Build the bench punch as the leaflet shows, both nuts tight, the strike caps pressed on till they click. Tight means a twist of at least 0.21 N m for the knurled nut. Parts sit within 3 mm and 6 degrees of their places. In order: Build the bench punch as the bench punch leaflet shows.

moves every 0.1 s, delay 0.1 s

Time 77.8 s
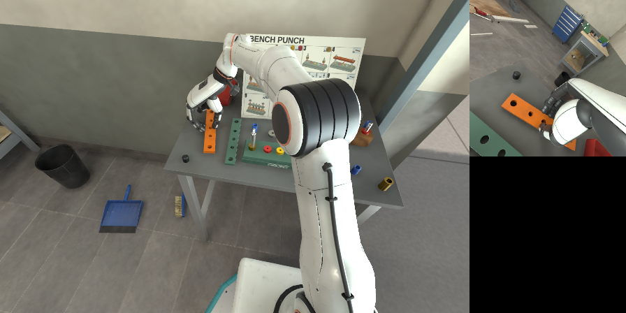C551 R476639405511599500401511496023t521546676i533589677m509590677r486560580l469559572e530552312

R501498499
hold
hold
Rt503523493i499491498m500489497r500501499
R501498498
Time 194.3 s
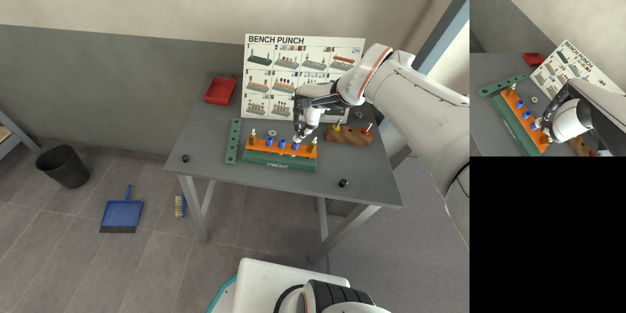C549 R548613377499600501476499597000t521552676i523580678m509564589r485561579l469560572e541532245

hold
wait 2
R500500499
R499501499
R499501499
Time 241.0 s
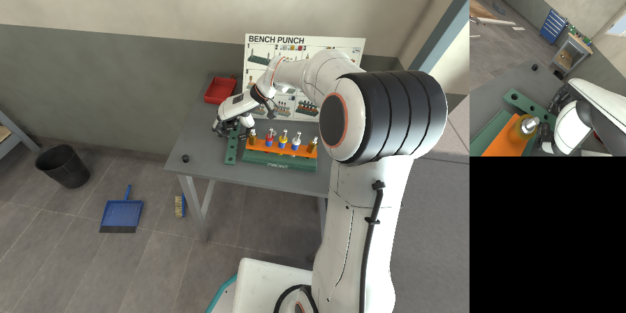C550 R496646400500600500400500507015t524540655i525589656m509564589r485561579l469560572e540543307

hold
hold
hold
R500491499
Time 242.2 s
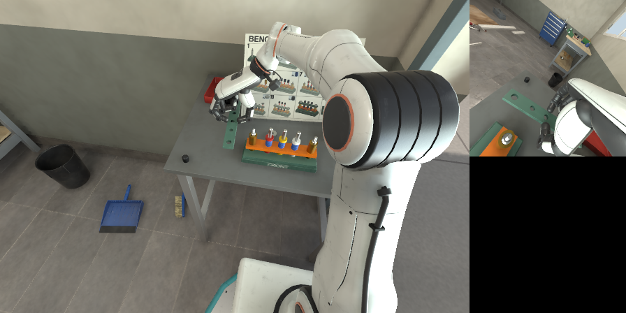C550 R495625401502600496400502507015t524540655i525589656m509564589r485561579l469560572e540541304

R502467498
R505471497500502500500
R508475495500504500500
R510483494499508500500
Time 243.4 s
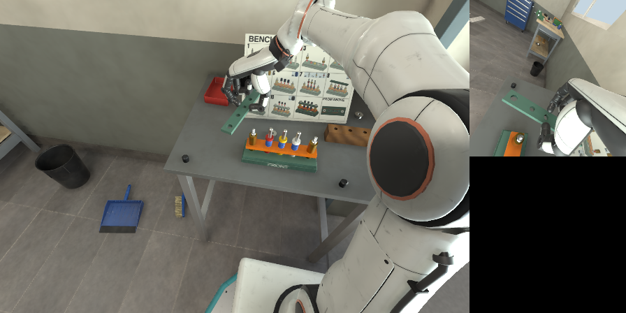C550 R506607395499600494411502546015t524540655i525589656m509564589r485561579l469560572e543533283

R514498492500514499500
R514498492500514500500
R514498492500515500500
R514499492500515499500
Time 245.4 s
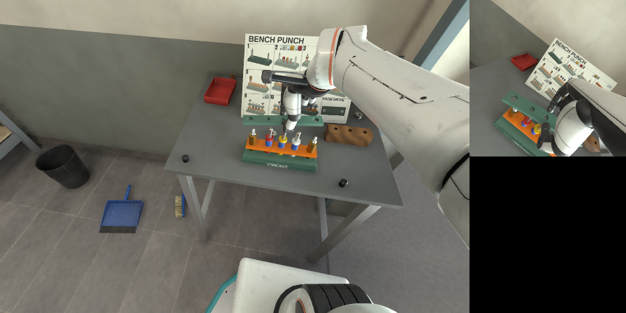C549 R537607380494600499507502600015t523540655i525589656m509564589r485561579l469560572e545532243

R507511496499504499500
R504511498
R502508499
R501504499
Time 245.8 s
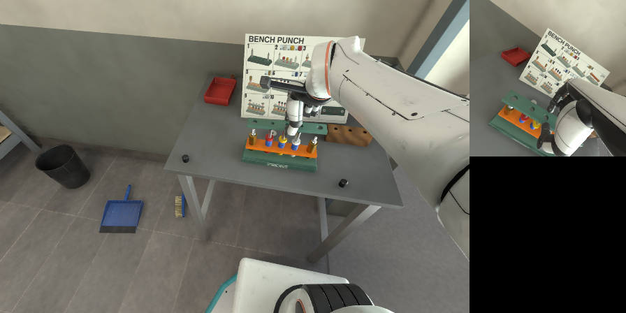C549 R539611378494600498513503599015t523540655i525589656m509564589r485561579l469560572e545532243

hold
hold
Ri504481491
hold
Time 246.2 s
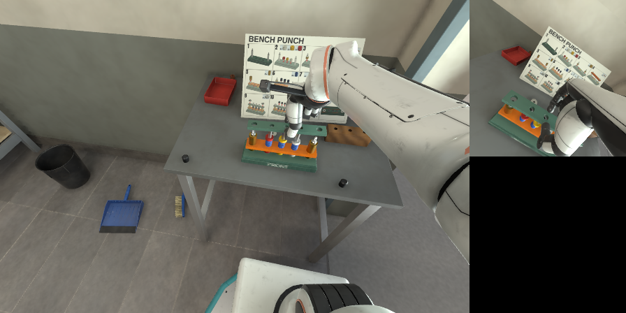C549 R539613378494600498513503599015t523540655i525589657m509564589r485561579l469560572e545532243

hold
hold
hold
R500500500
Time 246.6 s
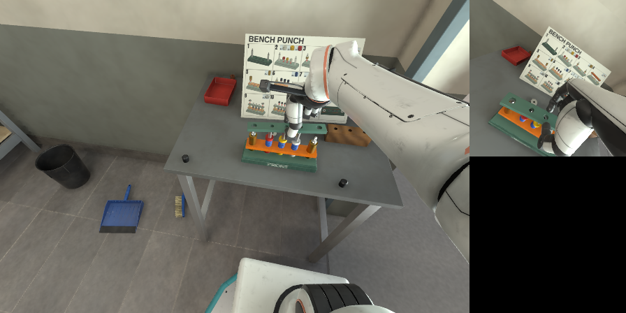C549 R539613378495600498513503599015t523541655i526589657m509564589r485561579l469560572e545532243

hold
hold
hold
R501499500501501501500
R501500500502502501500
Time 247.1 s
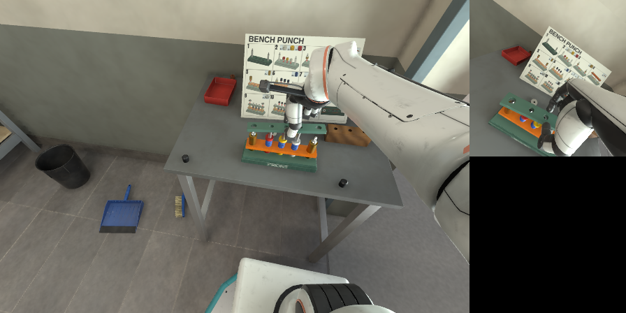C549 R539613378494600498513503599014t523541655i526589657m509564589r485561579l469560572e545532243

R500500499503503501500
R500500499504503501500
R501501499504503502500
R501501500504504502500
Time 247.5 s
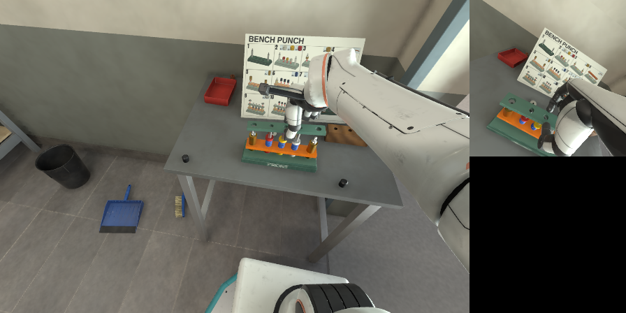C549 R539613379493600503517498598014t522541655i526589657m509564589r485561579l469560572e545533241

hold
R500500500502502501500
hold
hold
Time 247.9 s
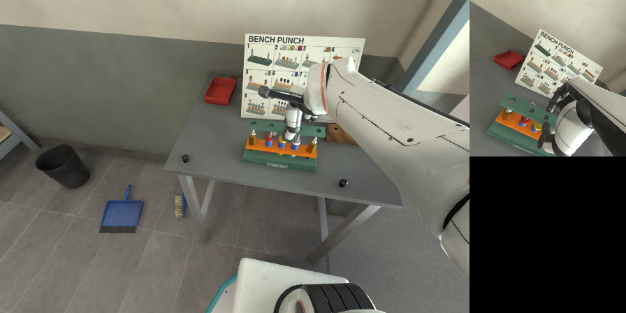C549 R539614379491599507522495598014t522541655i526589657m509564589r485561579l469560572e545533239

Rt504520491
hold
hold
R501499498
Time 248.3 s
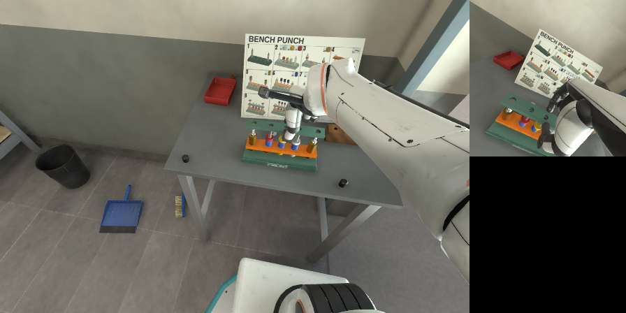C549 R539614379491599507522495598015t523541655i526589657m509564589r485561579l469560572e545533239

R502499497500501501500
R501500498
hold
hold
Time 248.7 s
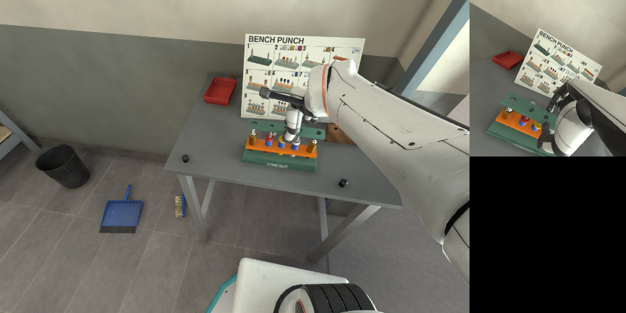C549 R539614378490599507522495597015t523541655i526589657m509564589r485561579l469560572e545533239

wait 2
R501499500500499500500
hold
R501499500500498500500
R501499500501498500500
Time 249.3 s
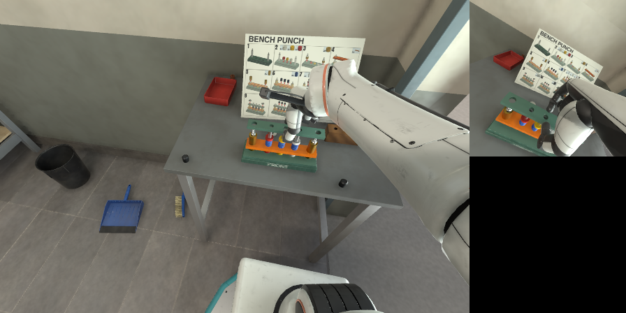C549 R539614378490599507522495598015t523541655i526589657m509564589r485561579l469560572e545533239

hold
R500499499500499501500
R500499500
R501499500
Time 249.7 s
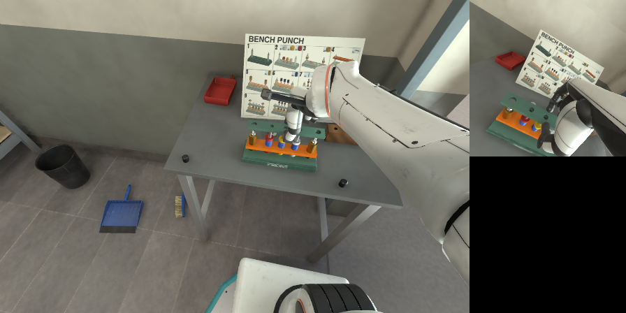C549 R539614378489599508519495598015t523541655i526589657m509564589r485561579l469560572e544533239

hold
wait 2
R500500499
Rt504520491
R501500499
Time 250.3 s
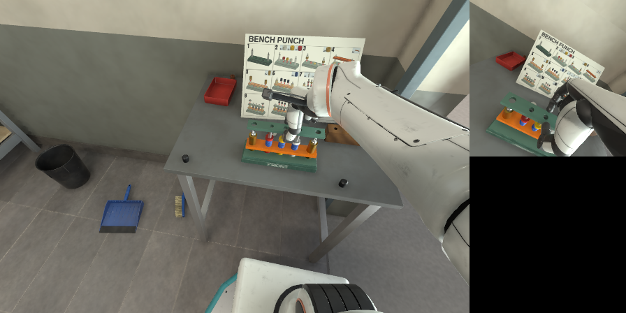C549 R539615378489599507519495598015t523541655i526589657m509564589r485561579l469560572e544533239

R501500500
R500501500
R500501500
R501501499
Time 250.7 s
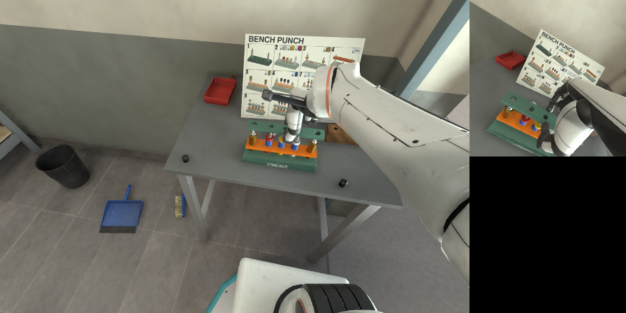C549 R539615378489599507519495598015t524541655i526589657m509564589r485561579l469560572e544533239

R501501499
hold
hold
hold
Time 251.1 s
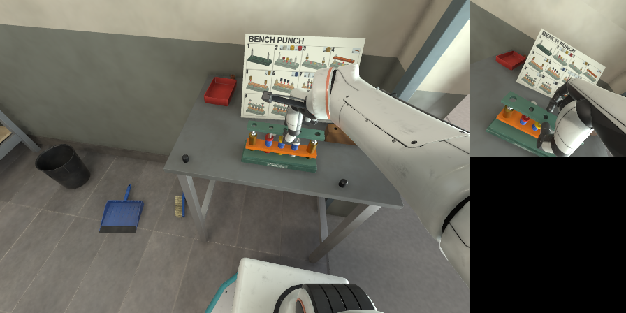C549 R539616378489599507519495598015t525541655i526589657m509564589r485561579l469560572e544533239

R500500499500498500500
R501501499500497501500
R501502500
R501503500
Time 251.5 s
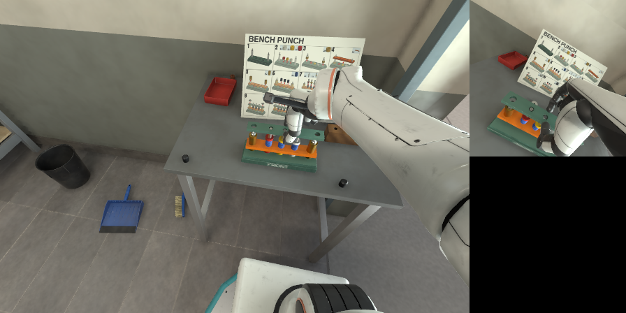C549 R539616378488599507516495599015t525541655i526589657m509564589r485561579l469560572e544533239

R500504499
R501503499
R501503500
R500504500
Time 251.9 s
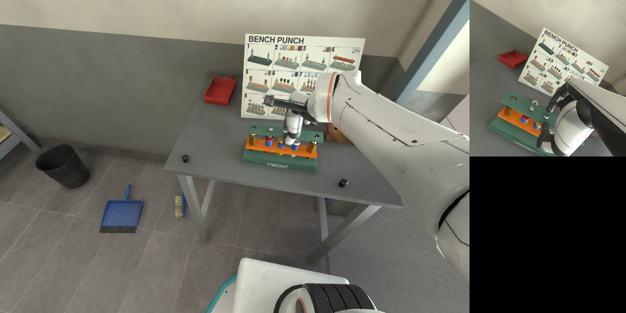C549 R539618378488599507516495599015t525541655i526589657m509564589r485561579l469560572e544533240

R500504500
R501502500
R501501499
R500501499
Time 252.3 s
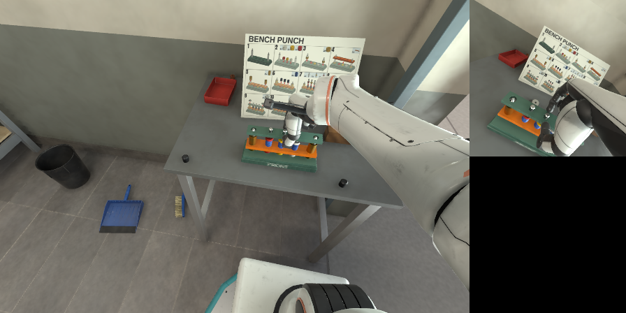C549 R539620378488599507516495599015t525541655i526589657m509564589r485561579l469560572e544533240

hold
hold
hold
R501500500499499501500
hold
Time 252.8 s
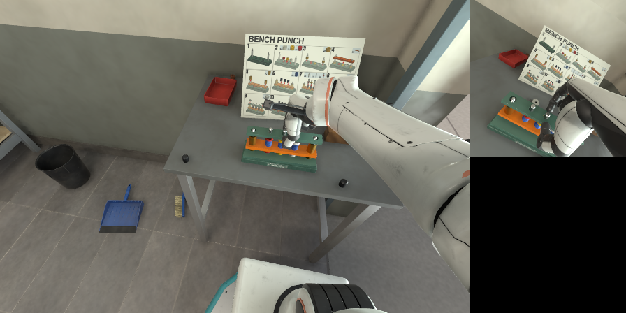C549 R539621378488599507516495599015t525541655i526589657m509564589r485561579l469560572e544533240

R501501500500499501500
R501501499
hold
R501500499
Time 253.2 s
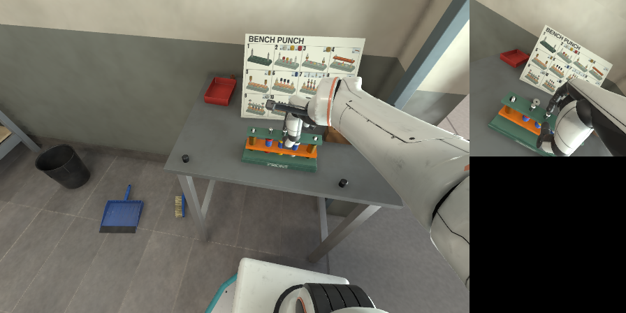C549 R539621378487599506515496599015t525541655i526589657m509564589r485561579l469560572e543533241

R500501499
R500501500
hold
hold
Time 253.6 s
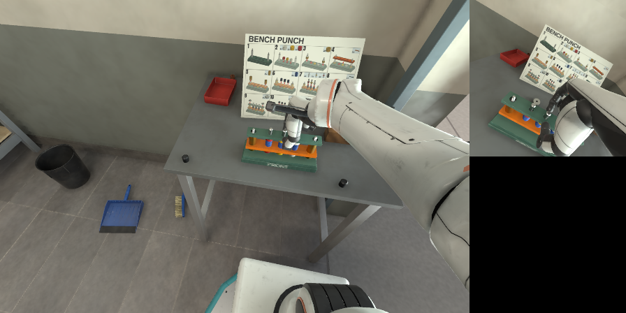C549 R539622378487599506515496599015t525541655i526589657m509564589r485561579l469560572e544533241

hold
R500500500
R500501500
R501502500
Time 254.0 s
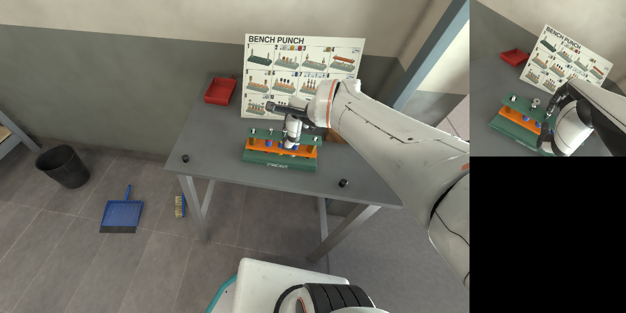C549 R539622378487599506515496599015t525541655i526589657m509564589r485561579l469560572e544533242

R501502500
hold
R500500499
hold
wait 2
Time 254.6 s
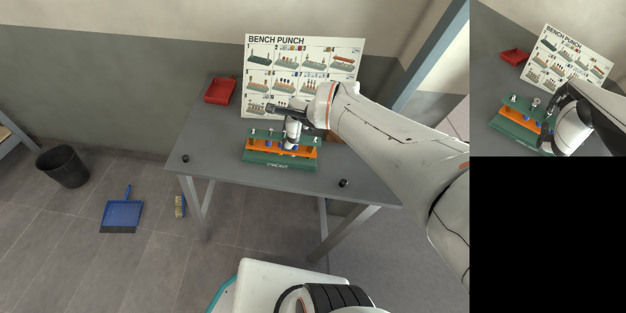C549 R539623378487599506515496599015t525541655i526589657m509564589r485561579l469560572e544533242

Rt502511496i501490495
Rt500499500i500499500
Ri500501500
Rt500498500i500502500
Rt500497500i500503500
Rt500497500i500503500
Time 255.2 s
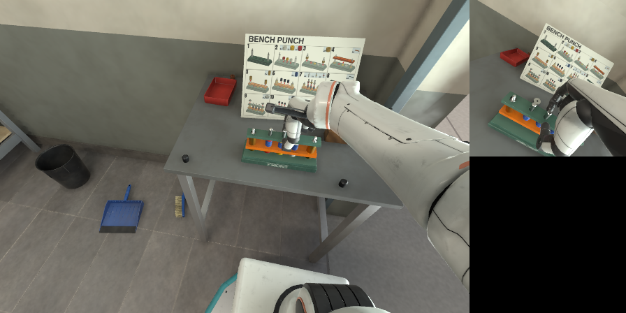C549 R539623378487599506515496599018t525539655i526591657m509564589r485561579l469560572e544533242

Rt499492500i499510499m500499506r500498505l501497503
R500500500t499494500i498509499m500499508l500498504
Rt499497500i498506499m500499508r500497510l501497508
Rm500500509r500499506l501499505
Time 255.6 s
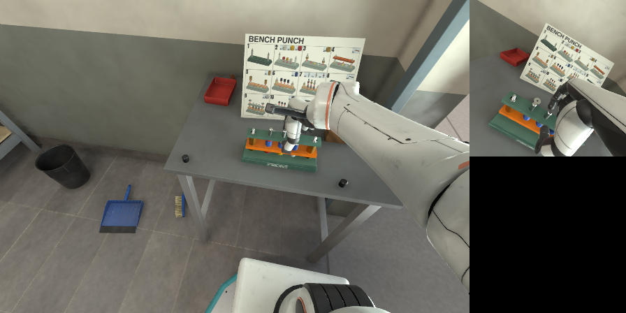C549 R539624378487599506515496599028t524532655i525600656m509563595r485559584l469557576e544533242

Ri499500500m500500508r500500505
Rm500499507r500500503l500500502
Rr500500503l500500502
Rl500500502
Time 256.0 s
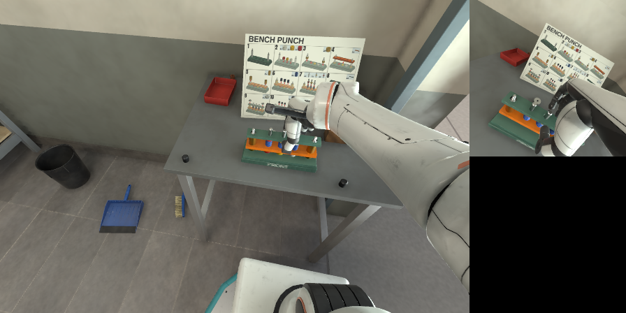C549 R539624378487599506515496599027t524533655i523601656m509562605r486558591l469556581e544533242

Rr500499502l501500502
hold
Rl501499502
R501494500r500500501
R501485500
R501474500
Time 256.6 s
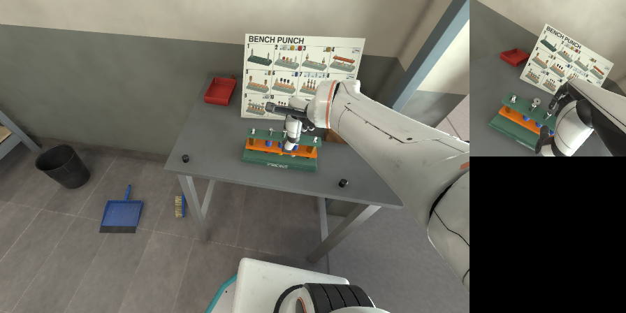C549 R539621379487599506515496599027t524533655i523601656m509561605r486557594l470555584e544533241

R500465501
R499466504500496500500
R499478508500490499500
R499490511500485498500
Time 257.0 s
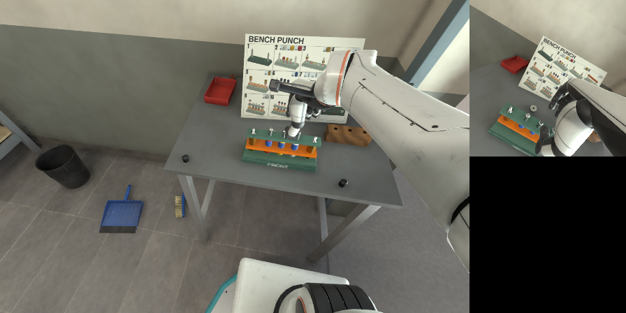C549 R539609380487599506511495599027t524533655i523601656m509561605r486557594l470555584e543533239

R498496513500483497500
R498498514500482498500
R498499514500482498500
R498499514500482498500
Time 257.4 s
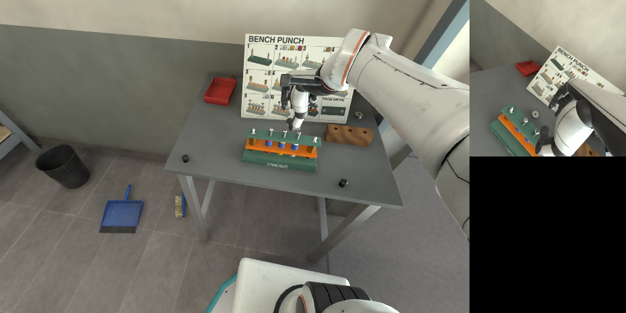C549 R538607386490599503484496599027t524533655i523601656m509561605r486557594l470555584e543532248

R498500514500482498500
R498500514501482499500
R497500513501482499500
R498499513500482498500
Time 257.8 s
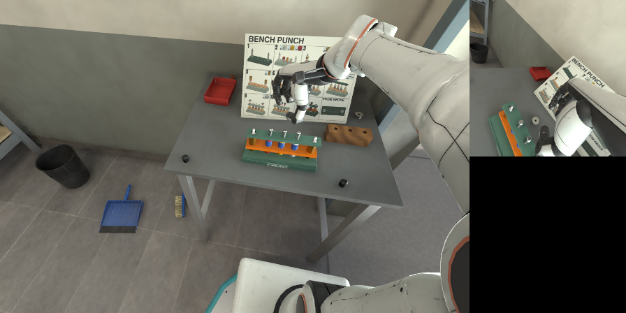C549 R536607392494600501457497590027t524533655i523601656m509561605r486557594l470555584e544530259

R498499514500482498500
R497500514500483498500
R497500513500483498500
R497499512500483498500
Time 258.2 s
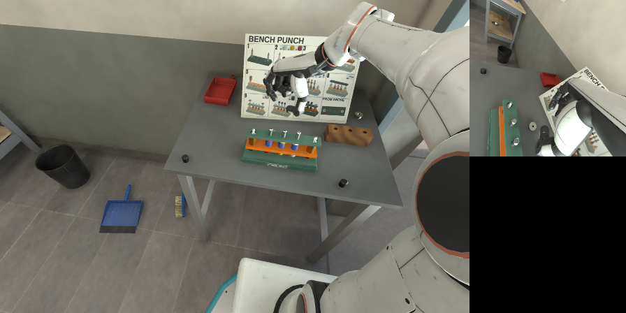C549 R535607398498600499434499576027t524533655i523601656m509561605r486557594l470555584e546531272

R498499510500486499500
R499499507500490499500
R500499505500493499500
R500499502500496500500
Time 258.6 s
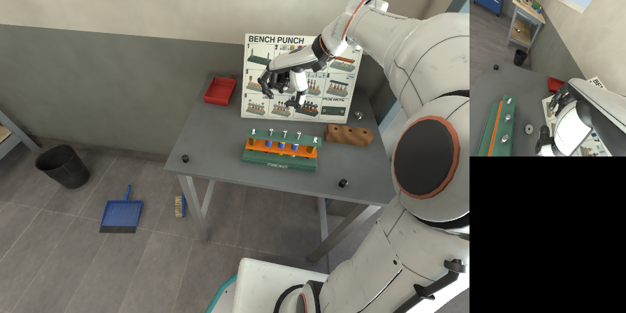C550 R534607402501600499421501561027t524533655i523601656m509561605r486557594l470555584e547533282

hold
hold
hold
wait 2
Rt500497505i500505508m499500506
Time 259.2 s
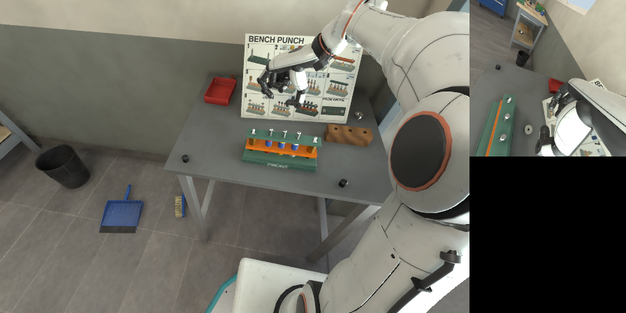C550 R534607403501600499420501559027t524533655i523601656m509561605r486557594l470555584e547533284

Rt500485517i501520519m498502529
Rt502469522i506537521m498531559
Rt501460515i509539511m500577563
Rt499467503i508521502m502574540
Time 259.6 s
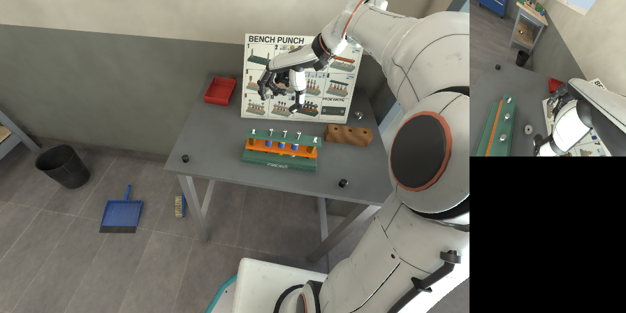C550 R534607403501600499420501559073t525510676i526632679m507575653r486557594l470555584e547533284

Rt497482498i505510498m502553512
Rt497493498m501523500
hold
hold
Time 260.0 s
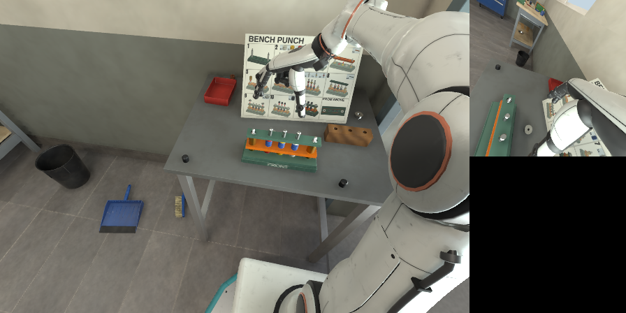C550 R534607403501600499420501559137t522484675i533649677m509646678r486557594l470555584e547533284

R500506500t500507502i500497501m500497500
R500514501t500513501i500492501m500490500
R501522501t500516501i500489501m500488500
R501526501t499511500i500489500m500488500
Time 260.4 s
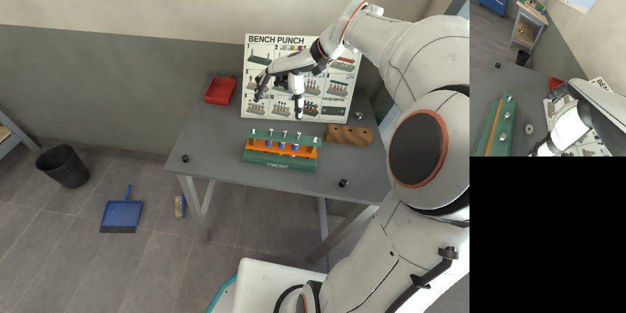C550 R533611404501600499419501559127t522494677i533642678m509642678r486557594l470555584e548534285

R501528502t499510500i500489500m500488500
R501529502t500512500i500489500m500488500
R501529501t500512500i501489500m500488500
R501530500t500511500i501489500m500488500
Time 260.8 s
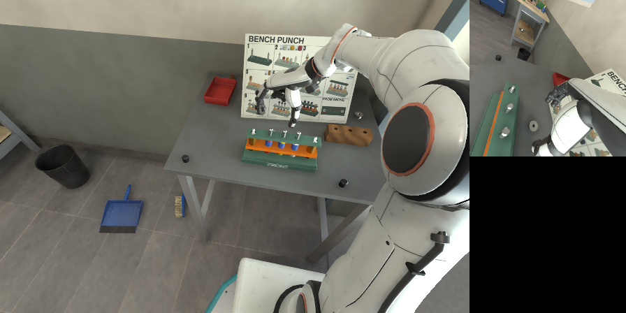C550 R534625405501600498420502559093t521511677i533626678m509625678r486557594l470555584e548535290

R501529500t500510500i500489500m500488500
R500528499t500509500i500489500m500488500
R500524498t500509500i500489500m500488500
R500520498t500509500i500488500m500488500
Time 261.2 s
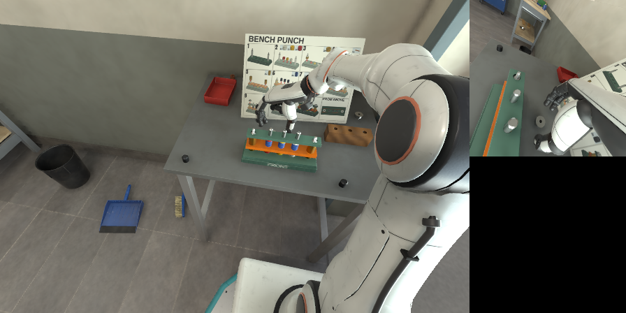C550 R534638405501600498420501559067t521522677i534612678m509609678r486557594l470555584e549537293

R501513499t500509500i500488500m500488500
R500508499t500509500i500487500m500494500
Rt500510500i500494500m500495500
R500500499t500503500i500495500m500496500
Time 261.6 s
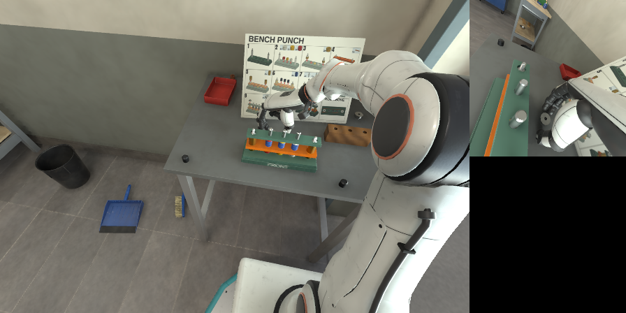C550 R534642405501600499420501559043t521534677i534597678m509599678r486557594l470555584e549537295

Rt500504500
Rt501511497i499492498m500494498r500500498l500500499
Rt502523494i498488497m500490496r500500496l500500496
Rt502522494m500490496r500500496l501500496
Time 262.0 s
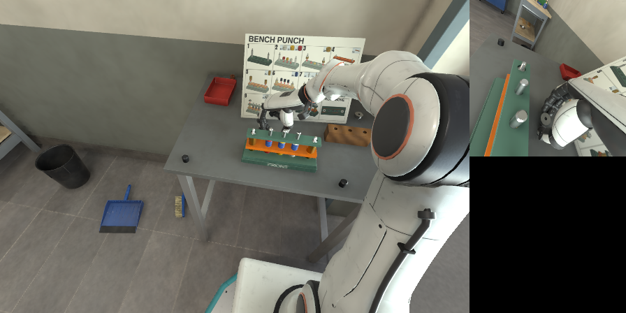C550 R534643405501600499420501559030t522542676i533592677m509593677r486557593l470555584e549537295

Rt499492502i501505501m500504502r500500502l500500502
Rt499489502i501506501m500506502r500500503l500500503
Rt499488502i501506501m500506502
Rt500495501i500502501m500503501r500500501l500500501
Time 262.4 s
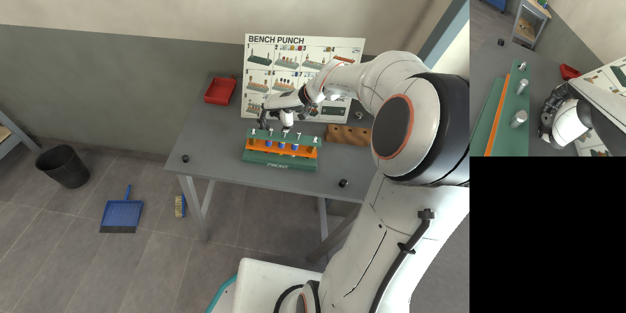C550 R534643405501600499420501559036t521538676i534595678m509595678r486557593l470555584e549537295

R500498499t500501500m500499500
R499498500i500499500m500499500
R499498500
R499498500
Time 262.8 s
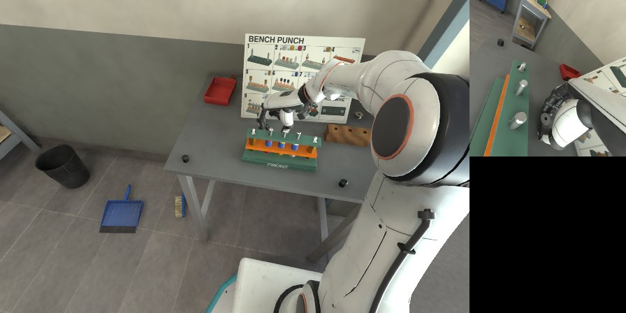C550 R533642405501600499420501559037t521537676i534595678m509595678r486557594l470555585e549537295

hold
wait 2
Rt500504500i500495500m500495500
hold
Rt500504500i500495500m500495500
